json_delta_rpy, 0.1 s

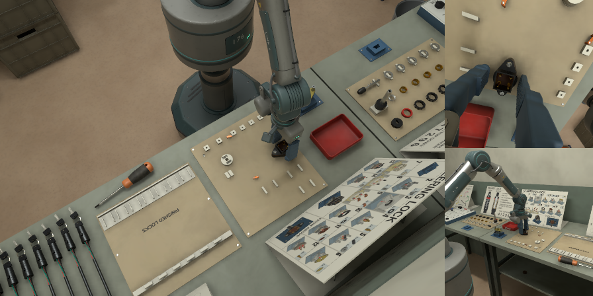R 555 -261 27, -3 0 -100, -97 24 3, 54. Camera 792 -682 964, -33 28 -90, 72 69 -5

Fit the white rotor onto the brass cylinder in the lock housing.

{"arm": {"position": {"x": -4.2, "y": -6.6, "z": 14.6}, "rotation": {"roll": 0.0, "pitch": 0.0, "yaw": -5.6}}}
